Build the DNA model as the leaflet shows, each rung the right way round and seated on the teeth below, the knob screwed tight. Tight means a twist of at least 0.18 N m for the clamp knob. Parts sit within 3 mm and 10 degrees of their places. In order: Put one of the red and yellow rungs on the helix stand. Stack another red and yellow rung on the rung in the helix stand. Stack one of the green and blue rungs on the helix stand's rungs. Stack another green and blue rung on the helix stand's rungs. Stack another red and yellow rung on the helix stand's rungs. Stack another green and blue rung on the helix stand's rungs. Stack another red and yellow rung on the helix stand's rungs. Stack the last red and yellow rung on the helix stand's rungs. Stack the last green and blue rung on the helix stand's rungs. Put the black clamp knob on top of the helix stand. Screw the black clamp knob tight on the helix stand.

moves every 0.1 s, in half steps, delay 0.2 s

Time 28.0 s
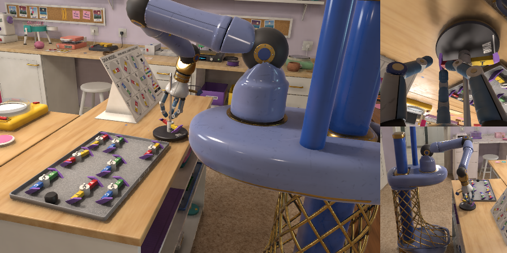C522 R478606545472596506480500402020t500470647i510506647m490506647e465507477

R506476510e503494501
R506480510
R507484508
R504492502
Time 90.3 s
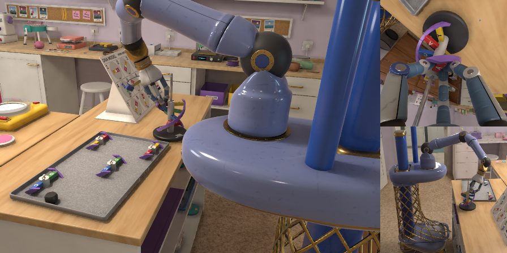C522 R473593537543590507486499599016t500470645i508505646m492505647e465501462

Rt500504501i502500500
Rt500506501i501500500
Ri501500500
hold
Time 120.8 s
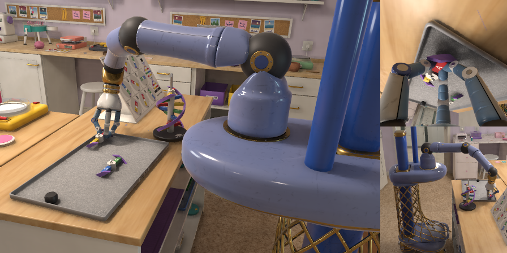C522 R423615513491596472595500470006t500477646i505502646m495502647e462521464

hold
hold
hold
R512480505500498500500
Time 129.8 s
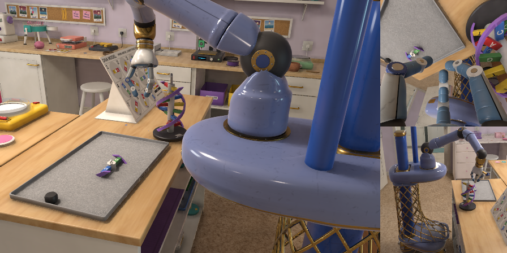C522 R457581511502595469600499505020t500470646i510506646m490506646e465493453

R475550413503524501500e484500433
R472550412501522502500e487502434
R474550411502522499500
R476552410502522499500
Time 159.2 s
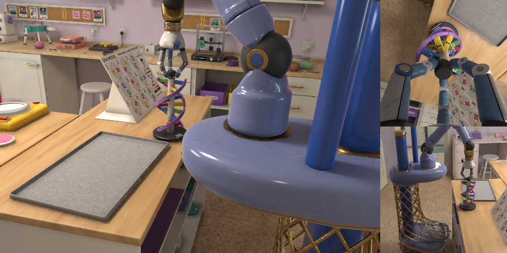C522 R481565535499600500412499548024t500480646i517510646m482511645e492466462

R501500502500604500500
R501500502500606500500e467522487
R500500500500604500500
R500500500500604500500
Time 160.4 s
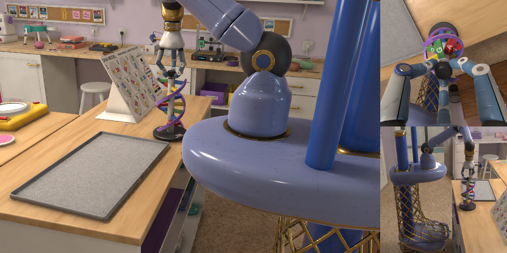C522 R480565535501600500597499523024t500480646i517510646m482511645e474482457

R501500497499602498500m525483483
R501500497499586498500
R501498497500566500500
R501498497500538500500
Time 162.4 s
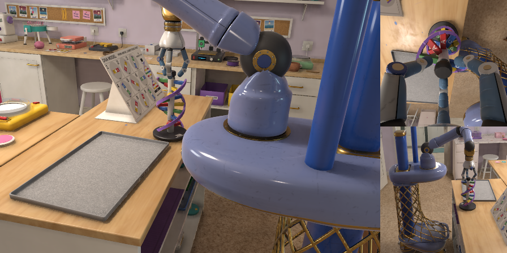C522 R480565534501600499581499441043t500470647i526515646m475514647e469488456

R500498500501404502500
R500498500500398500500e520474502
R500500500500396500500
R500500500500394500500
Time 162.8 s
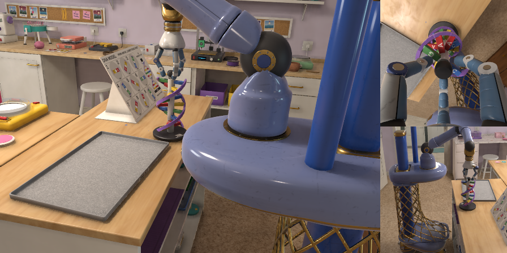C522 R480565534501600500600499500044t500470647i526515647m474515647e473483456

R502498499500396500500e521474504
R502498499500398500500
R500500500500396500500
R500498500500396500500
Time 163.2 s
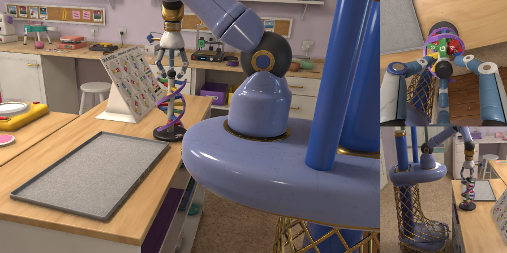C522 R481565534501600501569499572044t500470647i526515647m474515647e478476457

R501498502500398500500e526478508
R500498500500398500500
R500498500500394500500
R500498500500396500500
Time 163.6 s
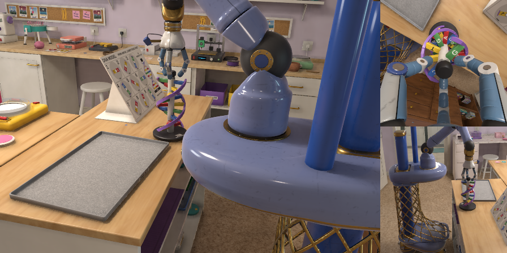C522 R481565535500600501496499600044t500470647i526515647m474515647e485471459

R498498501500398500500e525486511
R498498501499398498500
R500498500499396498500
R502500499498398501500
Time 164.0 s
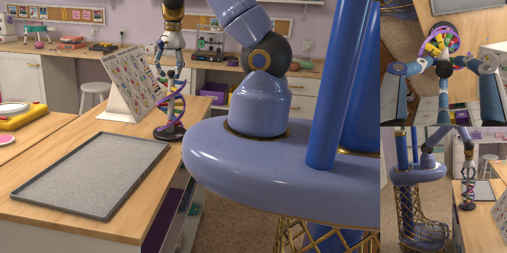C522 R481564535499600501425499566044t500470647i526515647m474515647e491467462

R500500500498396501500
R500498500500394500500e521490509
R500498500500396500500
R499500498500396500500
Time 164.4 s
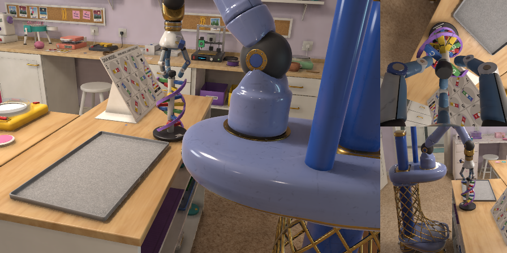C522 R480564536499600500400499493044t500470647i526515647m474515647e497464464

R500498500500396500500
R502498499500398500500
R502500499500398500500
R502500499500412500500
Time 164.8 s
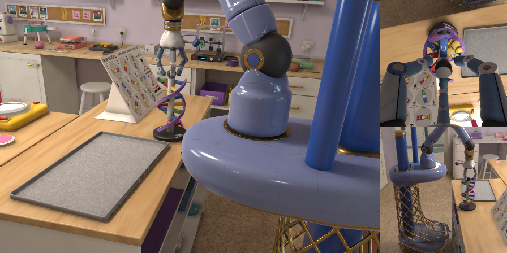C522 R480564535500600499436499424044t500470647i526515647m474515647e503462467

R500498500500436500500e510496501
R500498500500464500500
hold
hold
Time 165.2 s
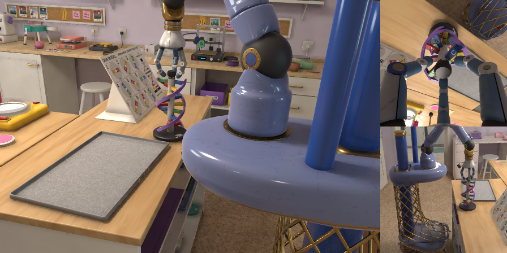C522 R480564535500600499489499401044t500470647i526515647m474515647e505462468

Rt500503500i498499500m503498500
Rt500506500i496498500m505497500
Ri496498500
Rt500506500i496498500m505497500
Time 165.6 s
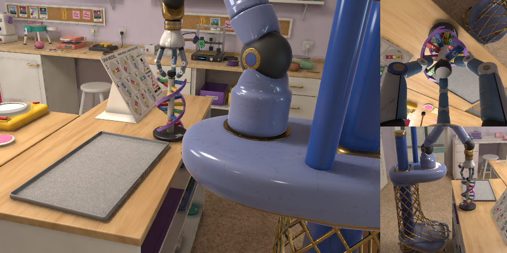C522 R480564535500600499491499400039t500472647i525514647m476514647e505462468

Rt500506500i496498500m505497500
Rt500505500i496498500m505497500
R499500498500504500500t500500499i496498500m501500500
R499500498500526500500i496498500m500500499
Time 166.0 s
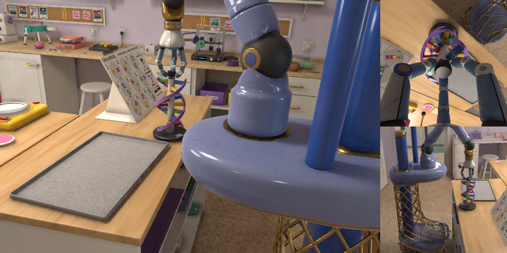C522 R480564535500600499491499400029t500478648i520511647m481511648e505462468

R501500497500552500500t500500499i496497500
R500500500500578500500t500507498i494497498m508495497
R498500501500596500500t500516494i484492491m519488490
R498500501500604500500t500524488i475487483m528483482
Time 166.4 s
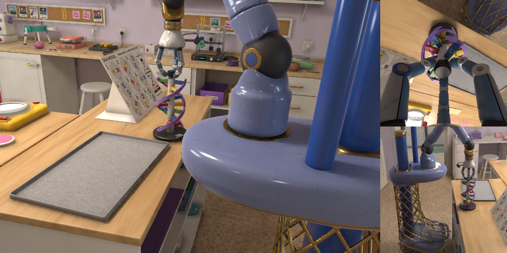C522 R480564535500600499455499411028t500477647i518510647m481512647e503462467

R500500500500604500500t500525487i472485480m529482480e471508486
R499500498500604500500
R499498498500604500500i473485482m528481481
R500498500500604500500
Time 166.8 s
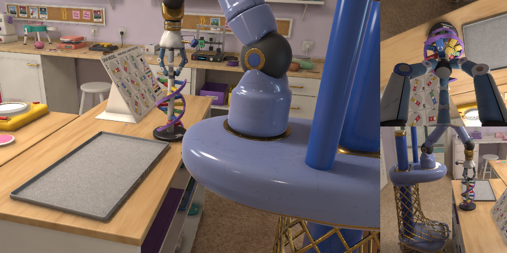C522 R480564535499600500402499479024t500479646i517509646m483511646e498464465

R500498500500604500500e470514487
R500498500500604500500
R499500498500604500500
R499500498500604500500
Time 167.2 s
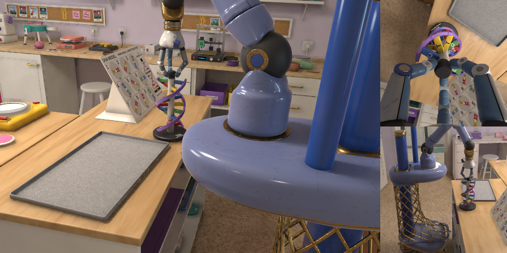C522 R480564535499600501417499556024t500479646i517509646m482511646e492466462

R500500500500602500500
R502500499500604500500e469522490
R502500499500604500500
R500500500500602500500
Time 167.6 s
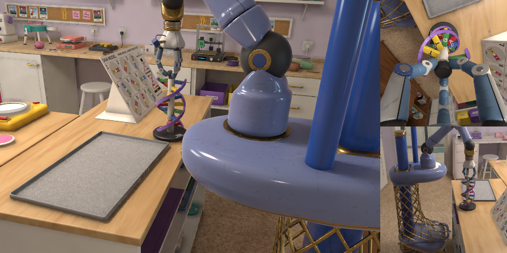C522 R481564535500600501483499599024t500479646i517510646m482511646e485470460

R500500500500602500500
R500500500500604500500e470528492
R500500500500602500500
R502500499500604500500
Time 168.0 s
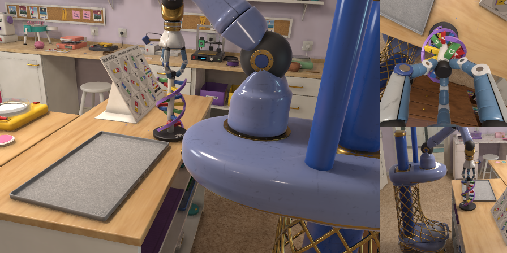C522 R481564535501600501550499586024t500479646i517510646m482511646e479476458

R502500499500606500500e473528493
R501500497500604500500
R499500498500602500500t500523488i472486481m527480480
R499500498500602500500e478530494
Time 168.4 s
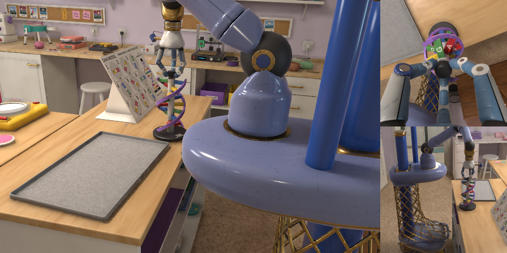C522 R480564535501600500597499524024t500479646i517510646m483511646e474482457

R499500498500600500500
R499500498500586500500
R501500497500566500500
R499500498500536500500
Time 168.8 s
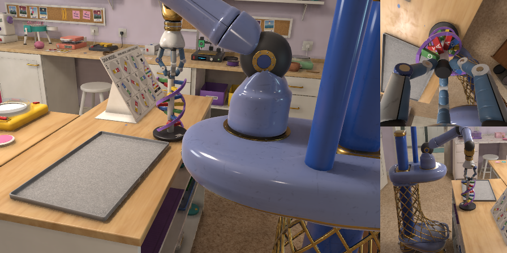C522 R480564535501600500588499452024t500479646i517510646m482510646e470487456

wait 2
Rt500518492i479488487m522485487
Rt500506498i492496497m508495497
Rt500499500i501500500m499500500
Rt500499500i501501500m499500500
R499500498t500498500i501501500m498500500
Rt500498499i501501499m498501499
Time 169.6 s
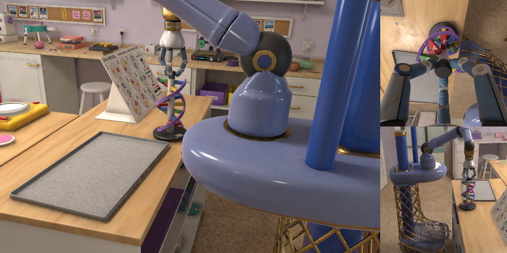C522 R480564535500600500579499438028t500478647i519511647m481511647e469488456

R500500500500500500500t500494499i504503499m494503499
Rt500494500i506504500m494504500
Ri506504500
Ri504502501
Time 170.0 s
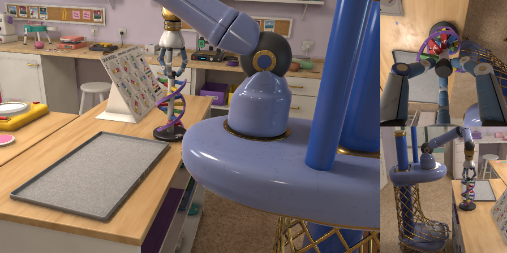C522 R480564534500600499579499438035t500474646i521513646m478513646e469488455

R502500499500496500500i501500500
R500500500500474500500e500500500
R500500500500446500500
R500500500500420500500
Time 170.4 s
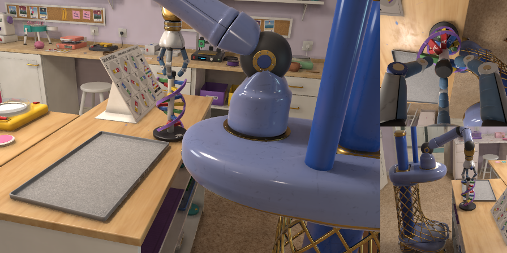C522 R480564534500600500581499442043t500471646i526515647m475515647e469488455

R501498502500404500500
R500498500500398500500e517474502
R500500500500396500500
R502500499500396500500
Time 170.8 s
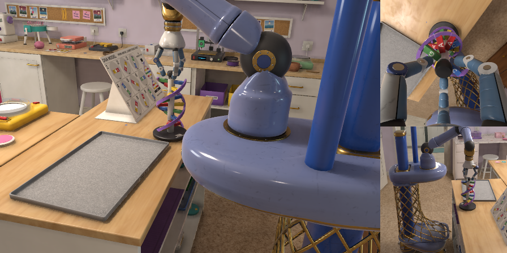C522 R480564534501600500599499511043t500471646i526515646m475515647e473483456

R503500501500394500500e524474505
R501500502500394500500
R500500500500398500500
R500498500500396500500
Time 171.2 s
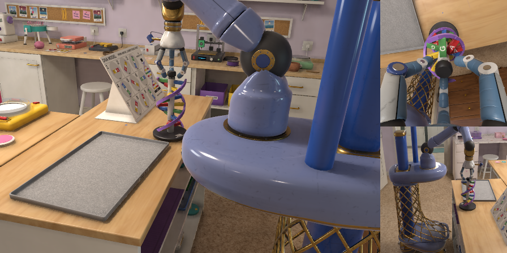C522 R481565534501600500569499573043t500471646i526515646m475515647e478477458

R500498500500396500500e526478508
R498498501500396500500
R500500500500396500500
R502500499498398501500
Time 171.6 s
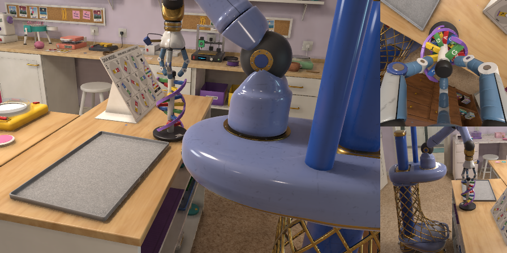C522 R481565535500600501495499600043t500471646i526515646m475515647e484471459

R500498500498396501500e525484511
R498498501500396500500
R499500498500396500500
R502500499500396500500
